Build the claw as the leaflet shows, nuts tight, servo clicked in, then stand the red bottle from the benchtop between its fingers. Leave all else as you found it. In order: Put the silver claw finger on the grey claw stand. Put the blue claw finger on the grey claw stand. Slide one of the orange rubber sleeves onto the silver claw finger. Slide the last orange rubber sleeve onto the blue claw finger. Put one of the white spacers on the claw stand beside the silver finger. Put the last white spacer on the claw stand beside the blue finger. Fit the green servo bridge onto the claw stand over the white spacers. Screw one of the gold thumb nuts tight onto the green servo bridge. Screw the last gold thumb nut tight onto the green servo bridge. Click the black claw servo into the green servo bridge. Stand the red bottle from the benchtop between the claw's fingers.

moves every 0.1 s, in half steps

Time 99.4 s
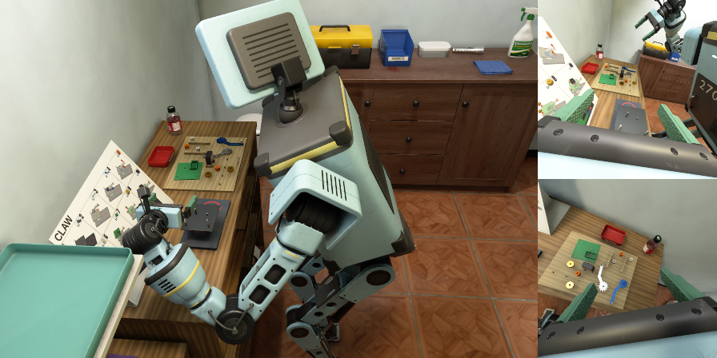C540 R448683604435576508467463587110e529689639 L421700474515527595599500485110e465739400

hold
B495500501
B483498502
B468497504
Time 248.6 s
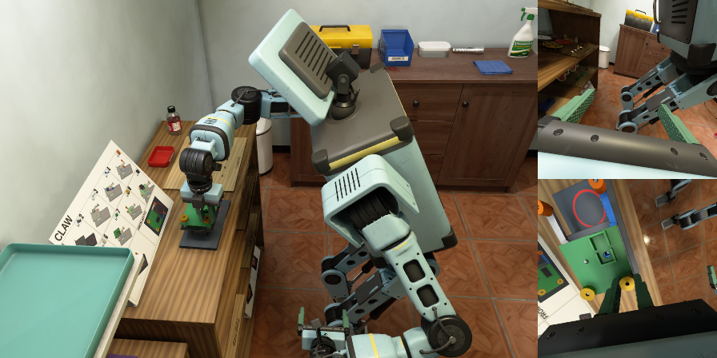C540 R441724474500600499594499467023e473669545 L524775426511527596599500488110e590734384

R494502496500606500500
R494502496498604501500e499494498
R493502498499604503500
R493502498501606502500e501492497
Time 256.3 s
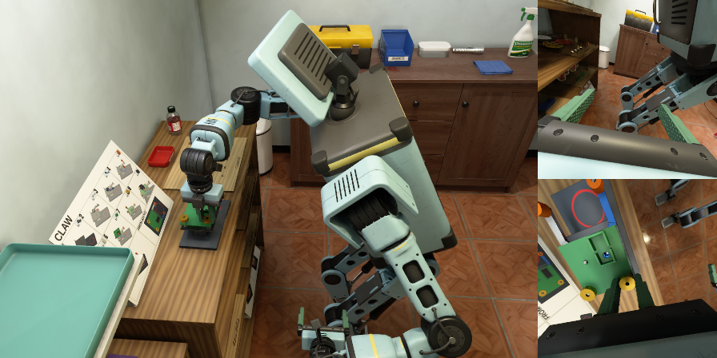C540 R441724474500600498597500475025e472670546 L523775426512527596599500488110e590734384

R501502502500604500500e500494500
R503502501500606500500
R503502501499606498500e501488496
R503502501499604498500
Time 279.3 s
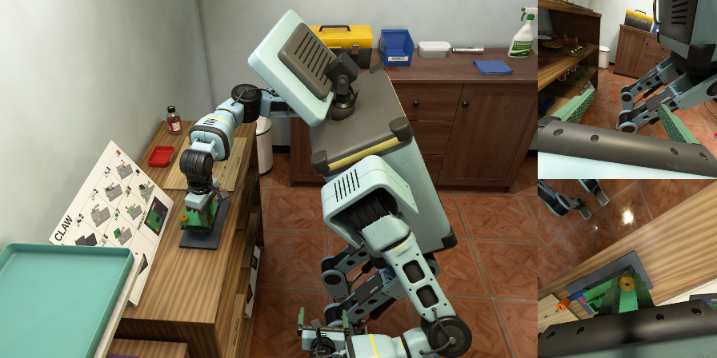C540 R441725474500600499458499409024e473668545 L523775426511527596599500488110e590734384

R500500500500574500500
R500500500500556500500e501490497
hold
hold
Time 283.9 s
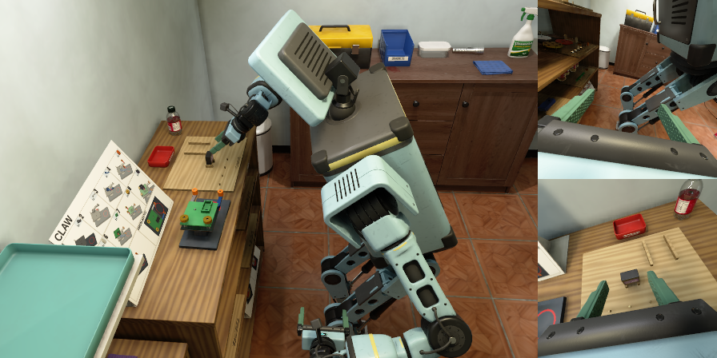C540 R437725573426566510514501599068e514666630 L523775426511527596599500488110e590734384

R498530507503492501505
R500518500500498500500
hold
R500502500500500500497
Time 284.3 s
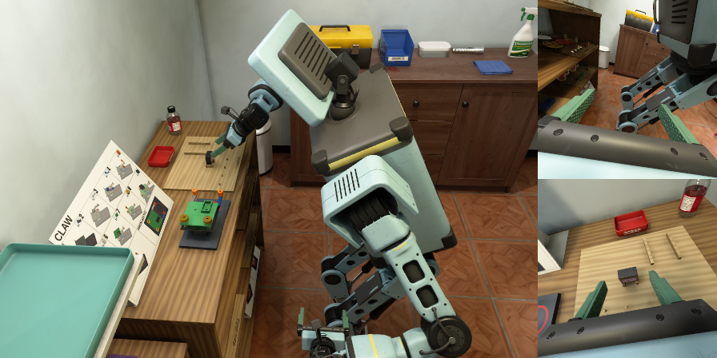C540 R437728573425566509512500599073e516669631 L523775426511527596599500488110e590734384

hold
R500500500
hold
hold
hold
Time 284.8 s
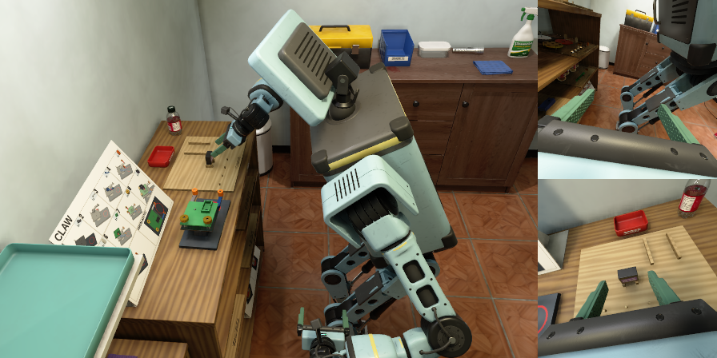C540 R437728573425566509512500599070e516669631 L523775426511527596599500488110e590734384

R492504501500500500496
R484510503498502501487
R474518504
R468522504499500503500
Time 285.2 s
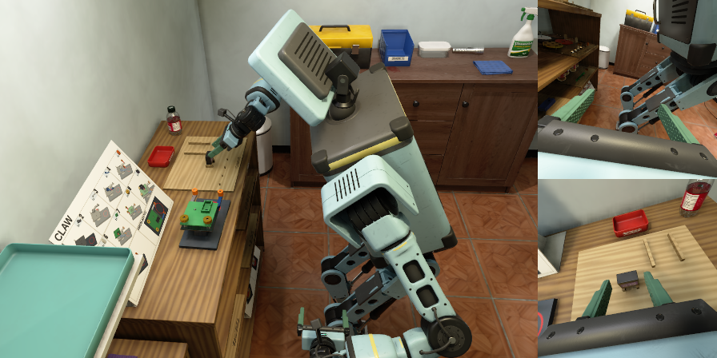C540 R434730573425566509513501599057e514669630 L523775426511527596599500488110e590734384

R473522502
R484520501
R490516501
R494514500500500500503
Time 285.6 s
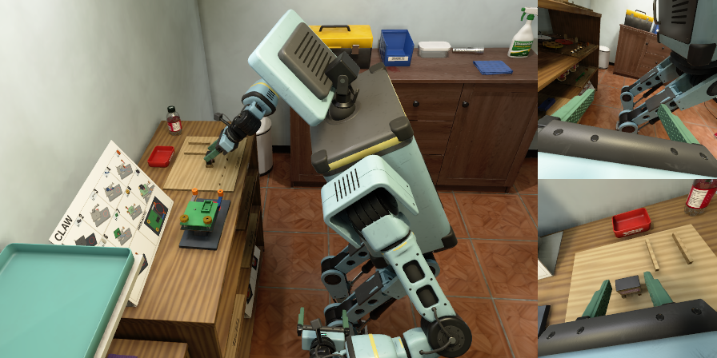C540 R429735574424565509513501599057e511671629 L523775426512527596599500488110e590734384

hold
R500502500500500500495
R501500502500500500469
hold
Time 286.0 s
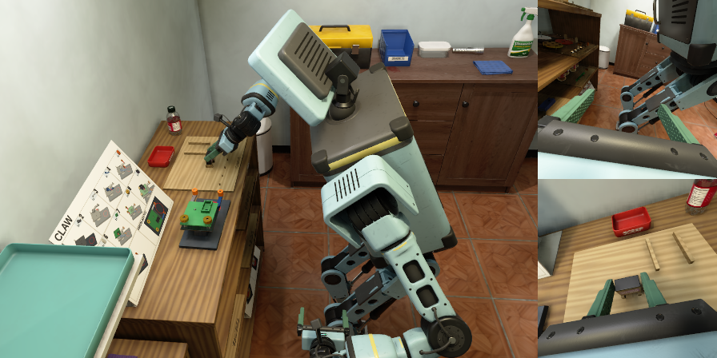C540 R429736574424565509513501599040e511671628 L523775426512527596599500488110e590734384

hold
R500500500
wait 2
R500488500
R501474497
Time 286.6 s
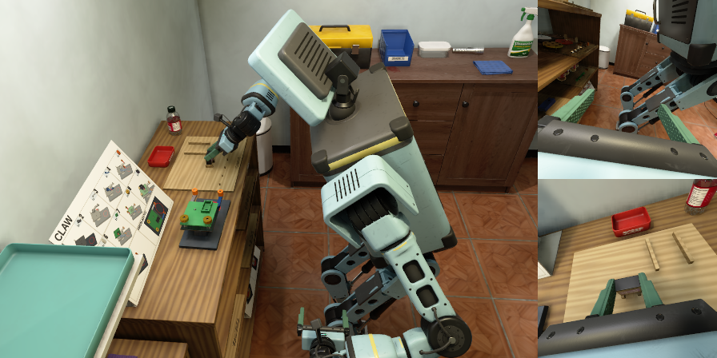C540 R429735574424565509513501599039e511671629 L523775426511527596599500488110e590734384

R502456487
R503446472
R508452441e465468469
R513462416500502500500e443464453
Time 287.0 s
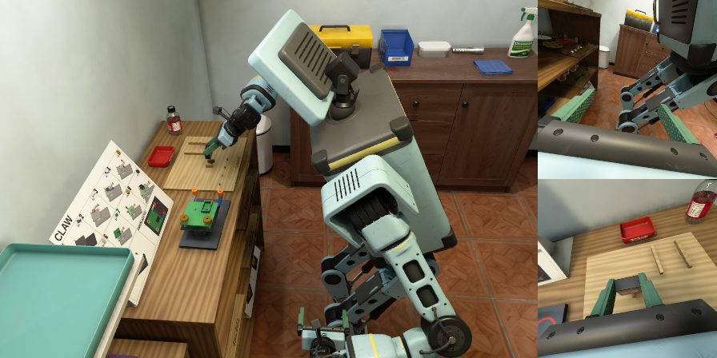C540 R430725567424565509513501599039e508666626 L523775426512527596599500488110e590734384

R515470403e432466440
R514472401
R513472399
R513472399
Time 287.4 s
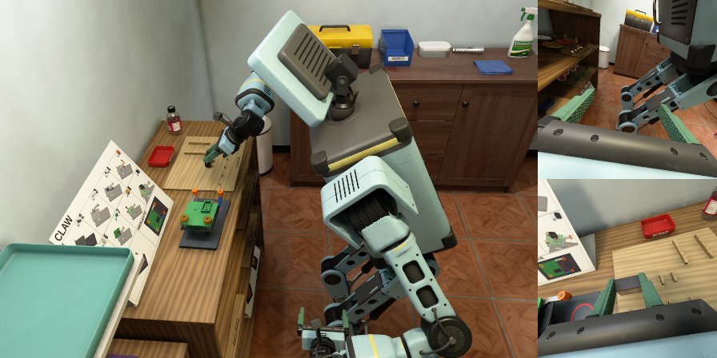C540 R433719548425565509513501599039e493660611 L523775426512527596599500488110e590734384

R516472400
R516474400
R514474401e456474405
R514472401498502501500
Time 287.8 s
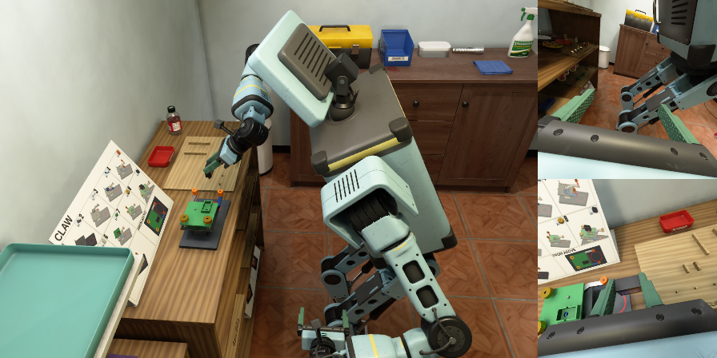C540 R437713524425565509513501599039e482655592 L523775426512527596599500488110e590734384

R514470401
R516474400
R516476400
R513480405
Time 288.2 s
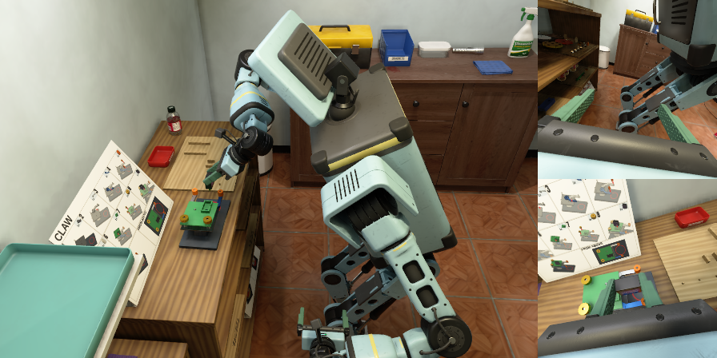C540 R441707502425565510514502599039e477652571 L523775426512527596599499488110e590734384

R510502427e492500425
R508524453e493510447
R503530478e495512472
R500526494e496514487
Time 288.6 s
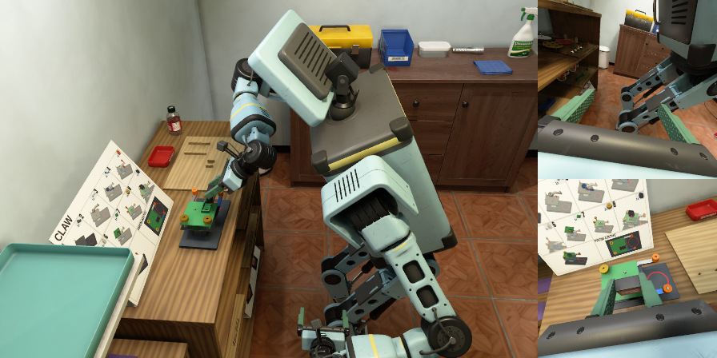C540 R442710490425565510515502599039e475653558 L523775426512527596599500488110e590734384

R500514500
hold
hold
R500500500
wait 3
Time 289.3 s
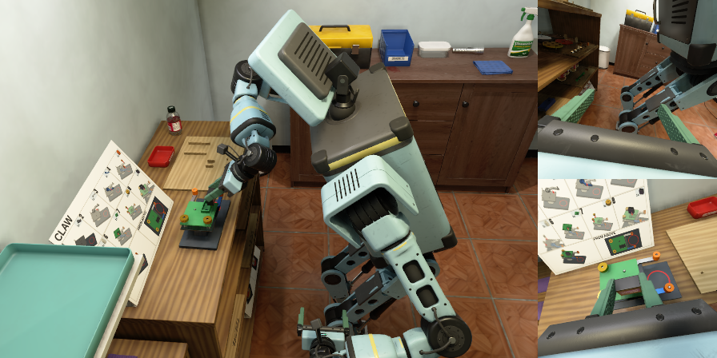C540 R442712490425565509514502599039e475654558 L523775426511527596599500488110e590734384

R496502499497502505500
R492502501497502511500
R485504501495500518500
R482506502493500525500
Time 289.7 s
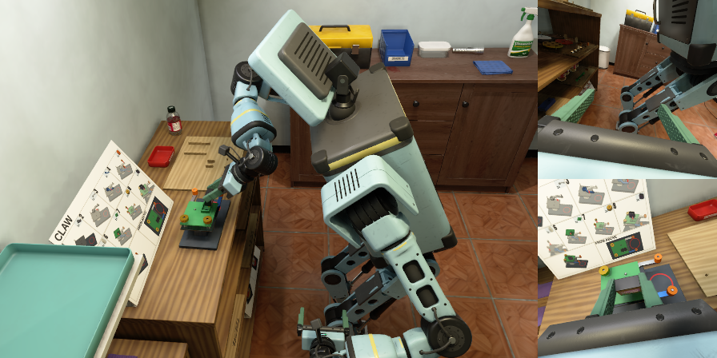C540 R440712490420560509515506599039e474655558 L523775426511527596599500488110e590734384

R486512502494502519500
R494514500497502509500
R497516499
R500514500
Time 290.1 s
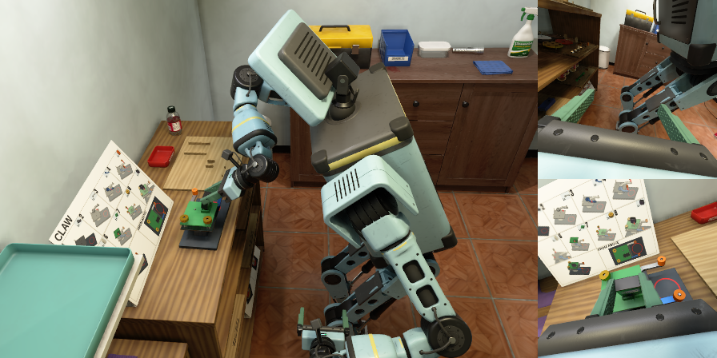C540 R438715490415552508515510598039e474658556 L523775426511527596599500488110e590734384

R503508503
R506502504
R503502503501500496500
R503504501503498491500
